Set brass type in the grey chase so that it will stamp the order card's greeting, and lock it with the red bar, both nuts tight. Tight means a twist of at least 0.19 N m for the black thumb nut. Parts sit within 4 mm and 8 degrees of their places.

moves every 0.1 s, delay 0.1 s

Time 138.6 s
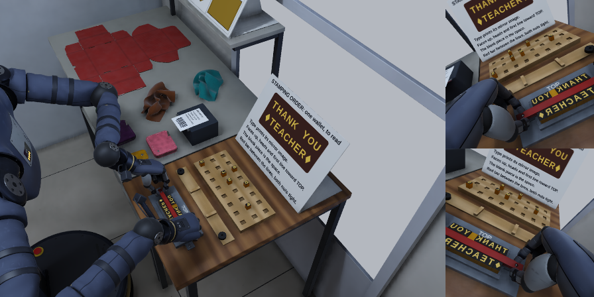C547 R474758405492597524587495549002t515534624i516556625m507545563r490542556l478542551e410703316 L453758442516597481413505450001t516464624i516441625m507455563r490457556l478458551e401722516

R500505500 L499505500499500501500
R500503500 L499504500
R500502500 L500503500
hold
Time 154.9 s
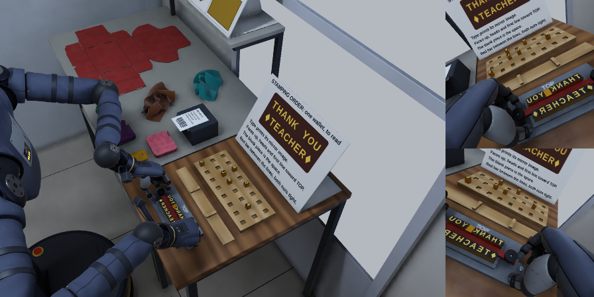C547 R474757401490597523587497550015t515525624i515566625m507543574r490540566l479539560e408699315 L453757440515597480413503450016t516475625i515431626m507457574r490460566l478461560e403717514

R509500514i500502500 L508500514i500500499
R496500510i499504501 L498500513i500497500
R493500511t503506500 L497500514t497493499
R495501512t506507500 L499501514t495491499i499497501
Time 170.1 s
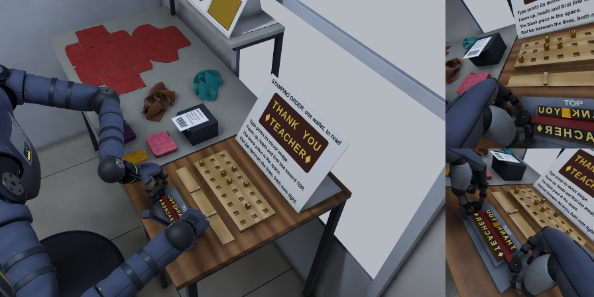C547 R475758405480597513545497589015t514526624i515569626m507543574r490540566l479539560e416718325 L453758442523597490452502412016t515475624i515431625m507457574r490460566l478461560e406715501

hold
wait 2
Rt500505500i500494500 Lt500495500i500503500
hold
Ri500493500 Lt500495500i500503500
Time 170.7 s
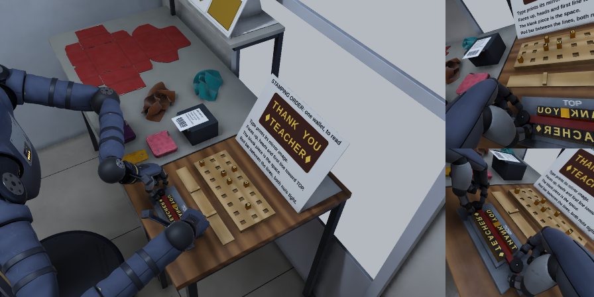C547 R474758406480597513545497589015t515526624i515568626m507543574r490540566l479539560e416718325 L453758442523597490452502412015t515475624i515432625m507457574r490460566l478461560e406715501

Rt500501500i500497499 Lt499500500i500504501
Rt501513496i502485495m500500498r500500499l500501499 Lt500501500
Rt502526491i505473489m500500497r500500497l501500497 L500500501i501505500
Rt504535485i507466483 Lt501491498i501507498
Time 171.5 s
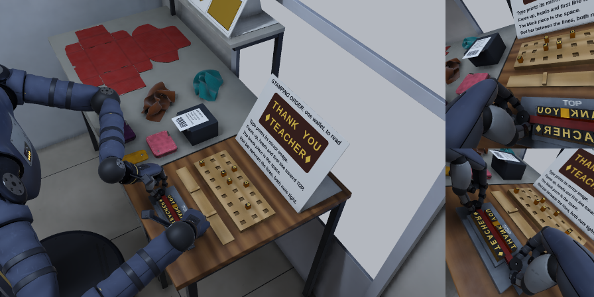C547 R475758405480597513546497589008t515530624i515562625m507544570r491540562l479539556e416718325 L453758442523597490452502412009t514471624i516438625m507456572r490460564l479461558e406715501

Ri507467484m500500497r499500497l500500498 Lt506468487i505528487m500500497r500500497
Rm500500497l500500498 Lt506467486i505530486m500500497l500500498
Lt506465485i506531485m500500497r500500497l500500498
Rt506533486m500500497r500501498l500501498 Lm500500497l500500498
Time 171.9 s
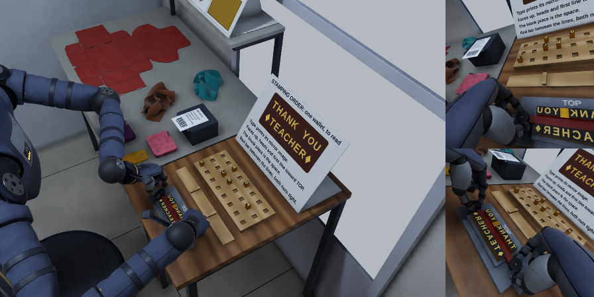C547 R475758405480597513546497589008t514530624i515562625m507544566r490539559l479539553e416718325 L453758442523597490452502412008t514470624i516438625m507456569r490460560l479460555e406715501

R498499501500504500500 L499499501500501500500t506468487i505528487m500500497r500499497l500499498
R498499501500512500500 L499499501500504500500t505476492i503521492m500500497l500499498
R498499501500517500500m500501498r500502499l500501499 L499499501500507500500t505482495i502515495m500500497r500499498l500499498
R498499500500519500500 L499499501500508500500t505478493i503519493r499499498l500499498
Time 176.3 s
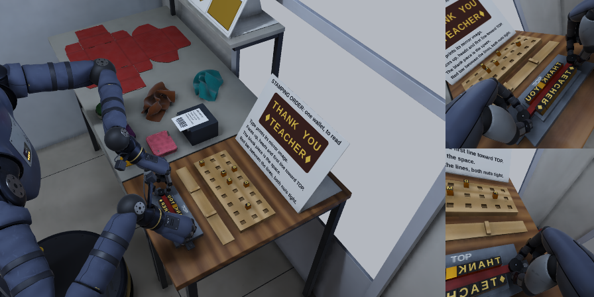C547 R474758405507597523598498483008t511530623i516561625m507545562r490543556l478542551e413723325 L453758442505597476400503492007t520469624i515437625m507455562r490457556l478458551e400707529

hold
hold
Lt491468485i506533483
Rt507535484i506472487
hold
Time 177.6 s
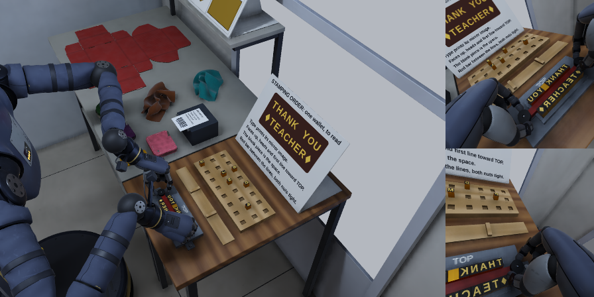C547 R474758406507597524598497482013t518526624i516564625m507545562r490543556l478542551e413724325 L453758443507597476402503480012t519472624i515434625m507455562r490457556l478458551e401708527

R500500500500491500500t497498500m499499509r500498506l500499504 L500500500500492500500m500502507r500502506l500501504
R500500499500488500500t496498500i499502500m499499507r500499504l501499503 L500500499500491500500t498500500m499501507r500501504l501501503
R501499499500486500500t497500500i500501500m500500503r500500503l500501504 L499500499500489500500t498500500m499500505r500500503l501500506
R501499499500485500500m500500502r500500502l501499504 L499500500501488500500m499499504r500499504
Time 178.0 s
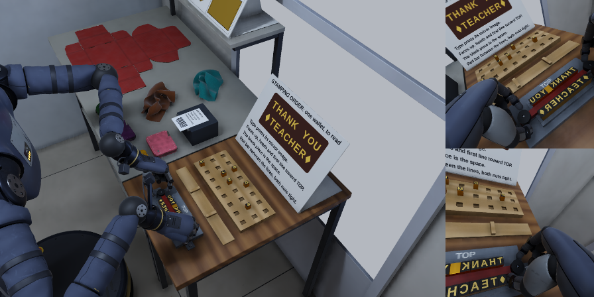C547 R474758406504597524600497494017t516524624i515568625m506543570r490540561l478540555e412720323 L453758442510597477405503468016t516476624i515431625m507457570r490460561l478460554e402709524

R500500499500484500500t500501500m500500502r500500502l501499504 L500500500501488500500
R500500500500484500500m500500502r500500502 L500500500500487500500r500500502
R500499501500483500500m500500502r500500502 L499500500500486500500r500500502
R501499500500482500500r500500502l500500501 L499500500500486500500m500500501e504501486
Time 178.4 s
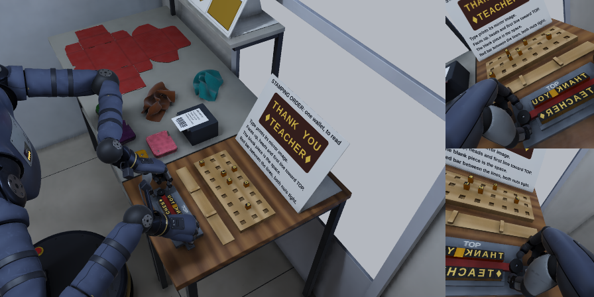C547 R474758405498597524598497518017t515524624i515569625m506543573r490540563l479539559e410713319 L453758442515597480413503451017t515476624i515431625m506457573r490459564l479460559e404711518

R501499500500483500500m500501501r500500502 L499500500500487500500r500500501
R501500500501484500500 L499500500500487500500
R500500500501484500500 L500500500500487500500
R501499500500484500500 L500500499500488500500
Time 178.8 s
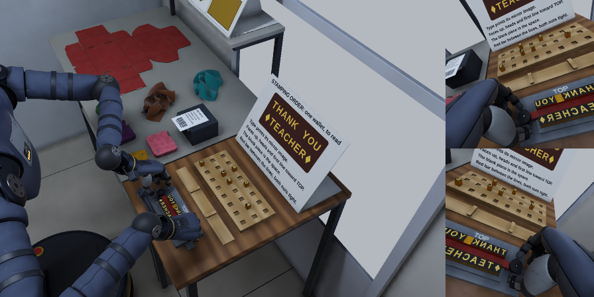C547 R474758406492597523590497543017t515524624i515569625m507544574r490540566l479539560e410709318 L453758443518597483425503434017t515476624i515431625m506457574r490459566l479460559e405712512

R501499500500486500500 L500500499500489500500
R500500500500487500500 L499500500500490500500
R499500500500489500500 L499500500501492500500
R500500500500494500500 L500500500501496500500
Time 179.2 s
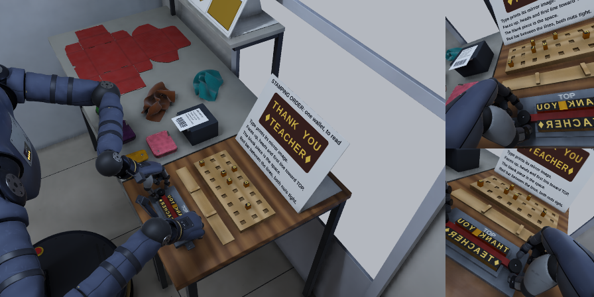C547 R475758405487597521579497562017t515524624i515569625m507544574r490540566l479539560e411709318 L453758442521597486438502422017t515476624i515431625m506457574r490459566l479460559e406714507

R500500500 L500500500
hold
hold
Rt500504500i500495500 Lt500495500i500504500
hold
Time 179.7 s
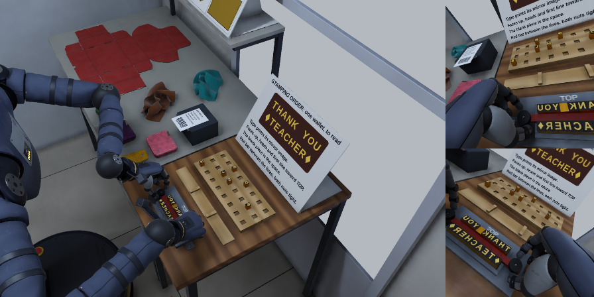C547 R475758405486597520575497566017t515524624i515569625m507544574r490540566l479539560e412710319 L453758442522597488441503419017t515476624i515431625m506457574r490459566l479460559e406714505

Lt500495500i500505500
Rt500499500i500495500 Lt500500499i500505500
Ri500495500 Lt500501500i500505500
Rt500501500i500499500 Li500503500
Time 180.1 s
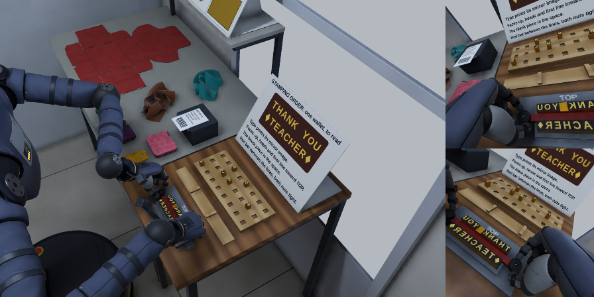C547 R474758405486597520575497566012t515527624i515564626m507544574r490540566l479539560e412710319 L453758442522597488441503420011t515472625i515435625m506457574r490459566l479460559e406714505

Rt501514497i502487496m500500499r500500499l500500499 Lt501486497i501511497m500500499r500500499l500500499
Rt502524493i504478491m500500497r500500497l501500497 Lt503472491i504522491m500500497r500500497l500500497
Rt502519495i503482493 Lt504463484i506531484
Rt501520494i503480492m500500497r500500497 Lt504465485m500500497r500500497
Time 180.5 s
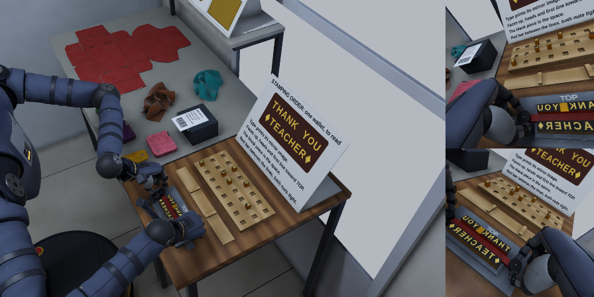C547 R475758405486597520575497566009t515529624i516562625m507544573r490540565l479539559e412710319 L453758442522597488441503420009t515471624i515438625m506457573r490459565l479460558e406714505

Rt502523492i504477490m500500497r500500497l501500497 Lt503465485i505532484m500500497r500500497l501499498
Rt502527490i505474489m500500497 Lm500500497l501499498
Rt502528489i504472487m500500497r500500497 Lm500500497r500500497l501499498
Rt504531488i501469485m500500497r500501497l500500498 Lt503465484m500500497l500500498
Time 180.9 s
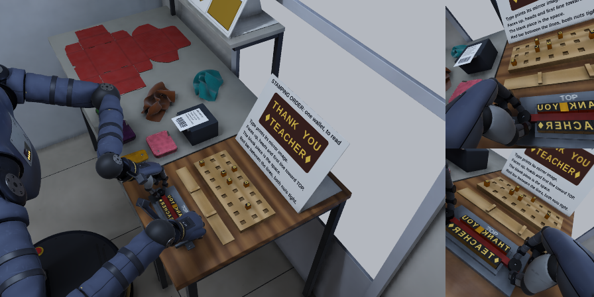C547 R475758405486597520575497566008t515530624i520562626m507544569r490540561l479539555e412710319 L453758442521597488441503419008t516470624i516439625m506456569r490459561l479460555e406714505

Rt506533486i506467483m500500497l500500498 Lm500500497r500499497l500500498
Rm500500497r500501498 L500500500500500500500
Rt507533486m500500497r500501498l500501498 Lt503465485i505532484m500500497r500499498l500499498
R500500500500503500500 L501499500500502500500
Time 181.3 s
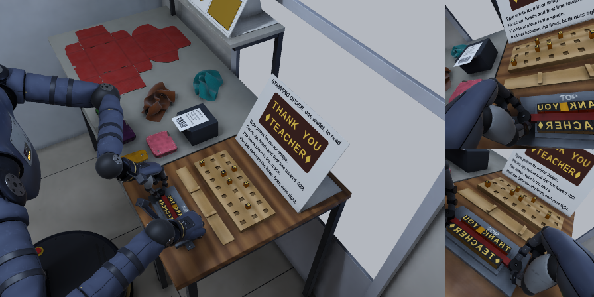C547 R474758405486597520575497566008t513530624i516561625m507544565r490541558l479539553e412710319 L452758442521597488441503419008t516470624i516438625m506456566r490459558l479459553e406715505

R500499500500506500500 L501499501500504500500m500499498r499499498
R499499500500508500500i506468484m500501499r499501499l500501499 L500500501500505500500
R499500500500508500500 L500500501500506500500e500496507
R500500500500508500500 L500499501500506500500
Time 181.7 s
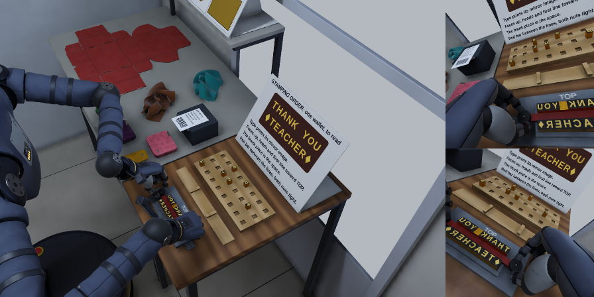C547 R474758405487597521580498560008t512530624i516561625m507544563r490541557l479540552e411709318 L453758442521597487437503422008t516470624i516439625m506456564r490458556l478458551e406714506

R500500499500508500500 L501499500500505500500
R500500499500508500500 L501500500500505500500
R500500500500508500500t510533486r500501499l500501500 L500500500500505500500
R500500500500508500500 L500499500500506500500
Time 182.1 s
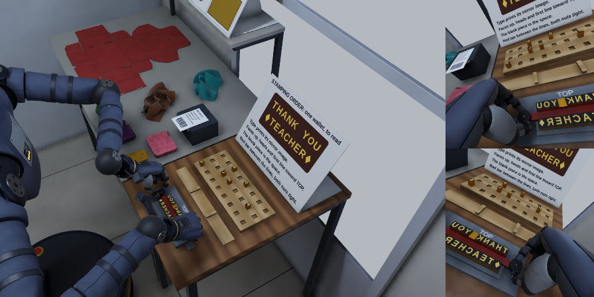C547 R474758405489597522586498551008t512530624i515561625m507545563r490542556l478541551e410708318 L453758442520597486432503426008t518470624i516439625m506455563r490458556l478458551e406713509

R500500500500508500500 L501499500500506500500
R500500500500508499500 L501500500499505500500t499465484m500499499r500499500
R500500500500508499500 L500499500499505500500
R500500500500508500500 L501499500500506500500
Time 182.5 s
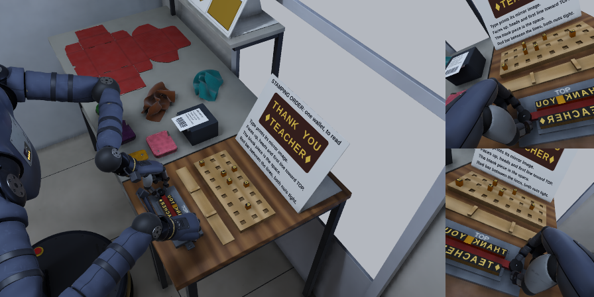C547 R474758405493597523592497539008t512530624i515561625m507545563r490543556l478542551e410709317 L453758443518597484426503433008t519470624i515439625m506455563r490458556l478458551e405713511

R500500500500508500500 L501500500500506500500
R500500500500508500500 L500499500500505500500t497465485
R500500500500508500500 L500499500500505500500
R500500500500509500500t511533485i506469485 L501500500500506500500e499496507
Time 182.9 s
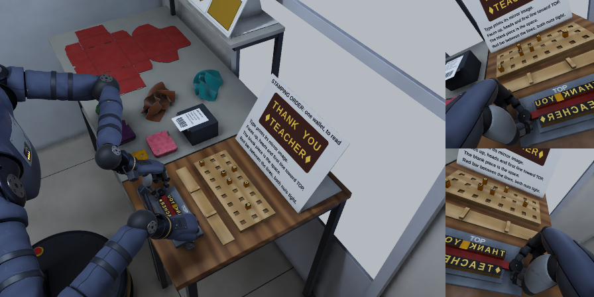C547 R474758405495597524596497528008t512530624i515561625m507545563r490543556l478542551e410710318 L453758443517597483421503438009t519470624i515439625m506455563r490457556l478458551e405712514

R500500500500509500500 L500499500499506500500
R500500500500508500500 L500499500499506500500
R500500500500508500500t513533485 L501500500500506500500
R500500500499508500500 L500499500500506500500t496465484
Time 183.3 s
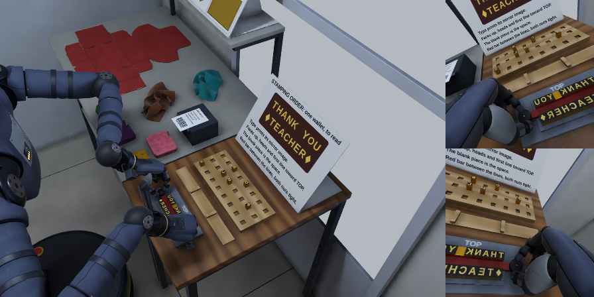C547 R474758405498597525599498516008t511530623i517561625m507545563r490543556l478542551e410713319 L453758443516597481417502445009t519470624i515438625m506455563r490457556l478458551e404711516

R500500501500508500500 L500499500500505500500
R500500501500508499500 L500500500500506500500
R500500500500508499500t515533485 L500500500500506500500
R500500501500509500500 L500499500500506500500t495465484i506533483
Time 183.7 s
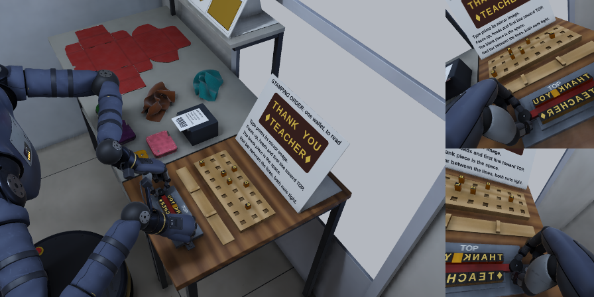C547 R474758405501597525600497504008t511530623i517561625m507545563r490543556l478542551e411716320 L453758443514597480413503451009t519470624i515438625m506455563r490457556l478458551e404711519

R500500501500508500500 L501500500500505500500
R500500501500505500500 L501500498499504500500t504469486
Rt516534485
Lt510487495i505527486
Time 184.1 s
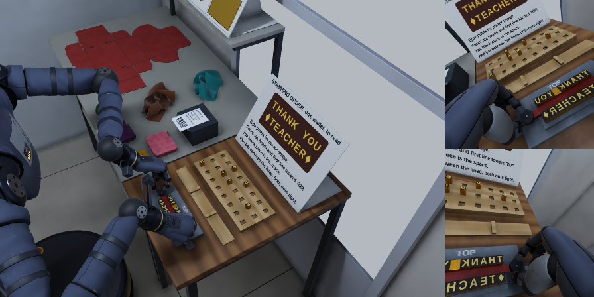C547 R474758405504597524600497494008t511530623i517561625m507545563r490543556l478542551e412719322 L453758444514597480410503456000t508449616i517445624m506455562r490457556l478458551e403710521

Rt517535484i505471485 Lt508491497l500500499
Lt508490496
L496496495t509489495i506528485
L495494495t509488494i506529484
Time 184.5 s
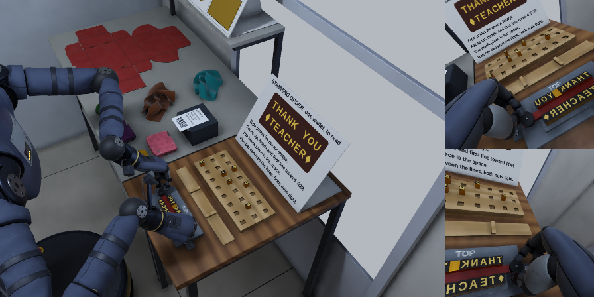C547 R474758405504597524600498494008t511530623i516560625m507545563r490543556l478542551e412719322 L454758444513597479410503457000t509446616i516445624m506454562r490457556l478458551e403710521

Rt518535484i506471486 L495492495e503492497
L496490495t509487494i506530484e503492497
R499499500500500500500 L499503501500500500500t509488494i505527485e499504500
Lt509487494i503514492
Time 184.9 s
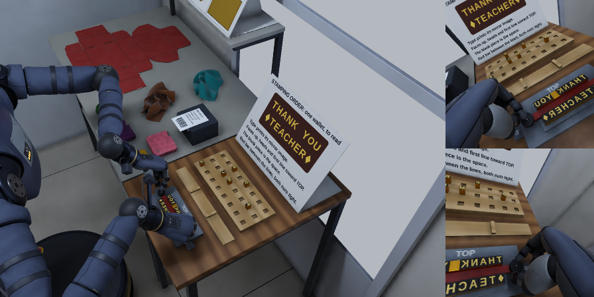C547 R474758405504597524600498494008t512529624i516560625m507545563r490543556l478542551e412719322 L453756443513597479410503457000t509447617i518452622m506454562r490457556l478458551e403708521

Lt509486493
Lt509486493
Lt509485493i503513492
L500499500500499500500t509486493i503512492
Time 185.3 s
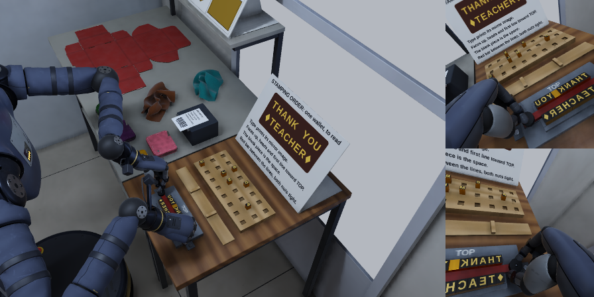C547 R474758405504597524600498495009t517529624i515561625m507545563r490543556l478542551e412719322 L453757444513597479410503457000t509446617i519461618m506454563r490457556l478458551e403709522

L500497498500497500500t507497499i500502499m500500502r500501502l500501501
L499494496500496500500t505515505i497483505m500502506r500501504l501502505
L498493496501495500500t503527507i496472507m500502507r500502506l501503506
L498494497501496501500t503526506i496473506m500501509l501501507
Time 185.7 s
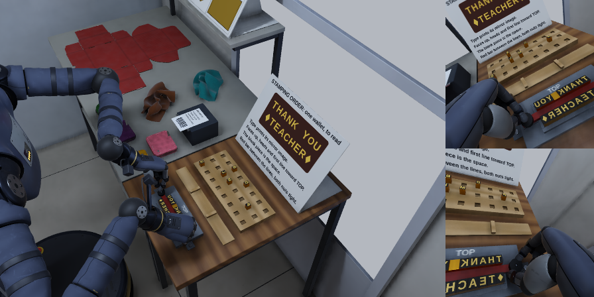C547 R474758405504597524600498495009t517529624i515561625m507545563r490543556l478542551e412719322 L453755443514597480412503453000t508449618i519457619m506456566r490458559l478460553e403709520

L499497499500497501500
Lt504510502m500501504r500500502
Rt511535484 Lm500500502r500500502l500500502
Lr500500502
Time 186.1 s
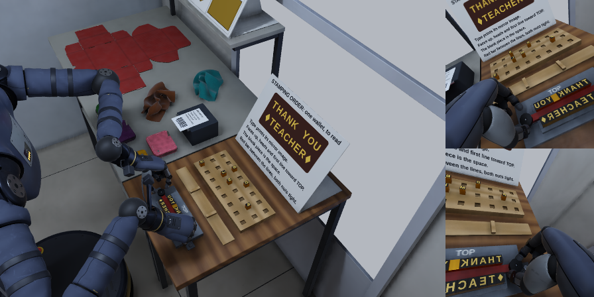C547 R474758405504597524600498495009t517529624i515561625m507545563r490543556l478542551e412719322 L453754442514597481414502450015t512474624i515432625m506456573r490459563l479461559e404709517

Rt510531487i505474489 Lr500500502
Rt510526490i504479492
Rt509522493i503483494
Rt507518494i502485494 Lr500501501
R500499501500499500500t505516496i500486495
R500499501500493500500t505514496i501488496
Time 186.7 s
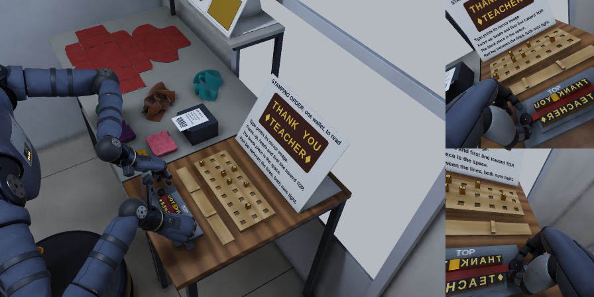C547 R474758405504597524600498495009t517529624i516562625m507545563r490543556l478542551e412719322 L453754442514597481414502450017t514476625i515431625m506456574r490460566l478461560e404709517

R500499500500487500500t504513497i501489497
R500500500500485500500t504512497i501490497
R500500501500485500500t503511497
R500500501500484500500t502510497i501490497
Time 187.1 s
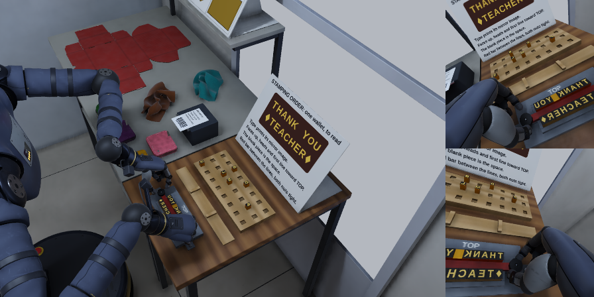C547 R474758405499597524599498514009t518529624i515562626m507545563r490543556l478542551e411714319 L453754442514597481414502450017t514476625i515431625m506456574r490460566l478461560e404709517

R500500501501484500500
R500499501501484500500t499510497
R500499501500486500500t498509497
R499499502500492500500t497509498
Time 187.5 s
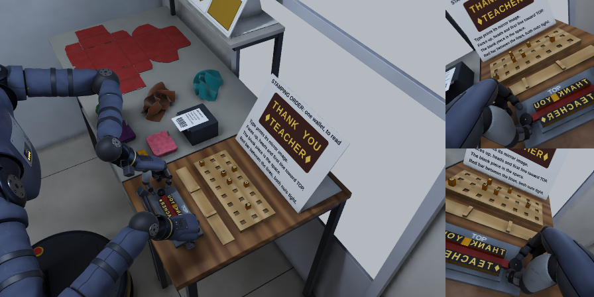C547 R474758405494597523593497537009t521530624i515563626m507545563r490543556l478542551e410709317 L453754442514597481414502450017t514476625i515431625m506456574r490460566l478461560e404709517

Rt496509498
R499499501t495509498
hold
Rt496506498i501493498
R499498501t499502500i500498500 L500498500
R499495501500499501500t500499500i500501500 L500495500
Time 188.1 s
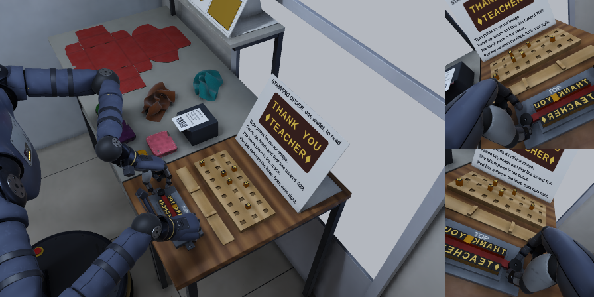C547 R474758405493597523591497541010t521529624i515563626m507545563r490543556l478542551e410708317 L453754442514597481414502450017t514476625i515431625m506456574r490460566l478461560e404709517

R499486501t501498500i500502500 L499487502
R500477499500500500500t501497500i500503500 L497479504500501500500
R504470494500501500500t500496500i500505500m500500502r500499502l500499501 L495472510500503500500
R508467488499503501500t497498500m500501504l500500503 L493469516500505500500e495481522
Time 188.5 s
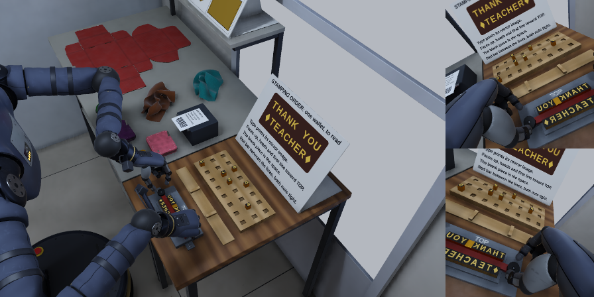C547 R474752405492597523591497542013t521527625i515565626m507545563r490543556l478542551e410706317 L453749443514597481413502450017t514476625i515431625m506456574r490460566l478461560e405706518

R512470484499504501500t495499500m500499507r500500505l501498505 L493471518499507501500
R513476484500504501500m499500506r500499504l501499503 L493475517499509502500
R510483486500504501500t497500500m500497505r500499507l501498505 L494481514500509502500
R507489490499503501500m500499504 L497487510500507501500
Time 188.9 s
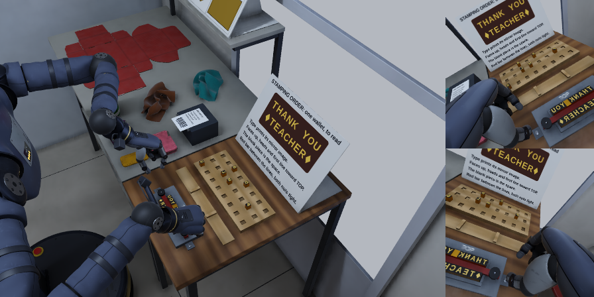C547 R479740399492597523593499537017t517525625i515569626m507544569r490542560l478540555e410700316 L450736450511597479409501459017t514476625i515431625m506456574r490460566l478461560e402700528

R504495495t499500500m500499504r500499504l500499504 L498494505
Rr500500502 L500498501500501500500
R500500500
Rr500500501
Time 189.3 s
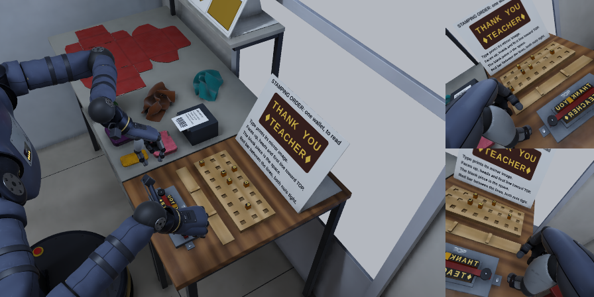C547 R481736396492597522594500534016t516525625i515569626m507543573r490540565l478539559e410699316 L448733453508597478406500465017t514476625i515431625m506456574r490460566l478461560e400698532

hold
Rl501500500
hold
R500500501
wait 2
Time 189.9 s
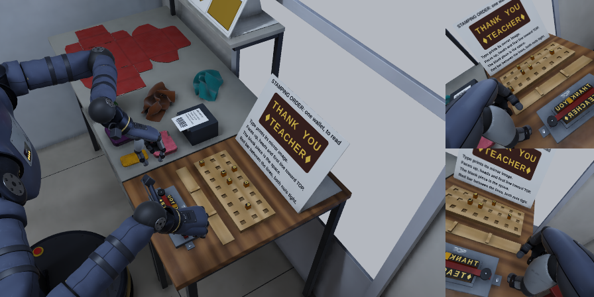C547 R481737396492597522594500534017t515525625i515569626m506543574r490540566l479539560e410700316 L449733453508597478406500466017t514476625i515431625m506456574r490460566l478461560e400698532

hold
hold
hold
hold
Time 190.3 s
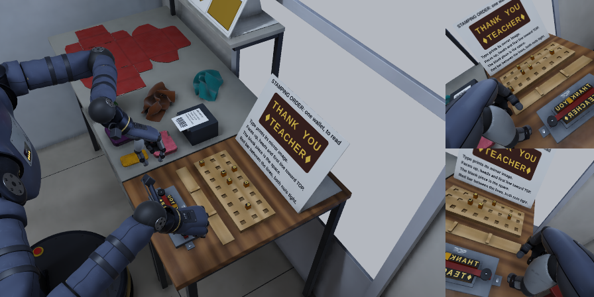C547 R481737397492597522594500534017t515525625i515569626m506543574r490540566l479539560e410700316 L449733453508597478406500465017t514476625i515431625m506456574r490460566l478461560e400698532

hold
hold
hold
hold
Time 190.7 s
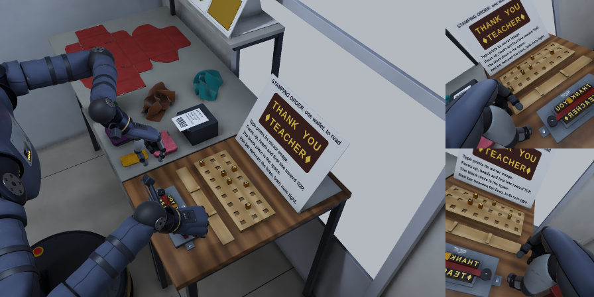C547 R481737397492597522594500534017t515525625i515569626m506543574r490540566l479539560e410700316 L449733453508597478406500466017t514476625i515431625m506456574r490460566l478461560e400698532

done
